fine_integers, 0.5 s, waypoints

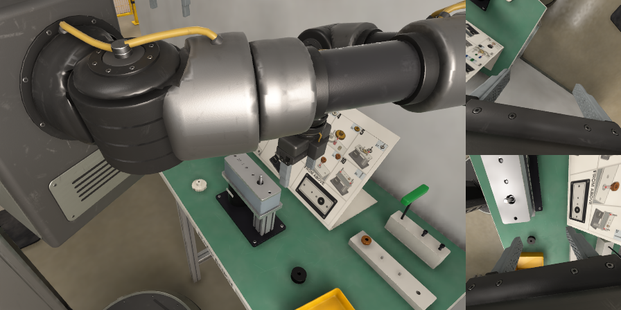R 402 -319 1041, 1 0 -100, 96 -29 1, 76. L 582 188 1256, 0 0 -100, 0 100 0, 110. Base. Camera -92 -473 1554, 61 41 -68, 55 -83 0
40155,-31946,104118,25242,18627,80,7605,58234,18773,125619,1,-31413,-12,11000,0,0,0

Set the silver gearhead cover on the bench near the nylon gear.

39202,-21861,104003,26270,17293,65,7605,58236,18807,125647,0,-31414,2,11000,0,0,1
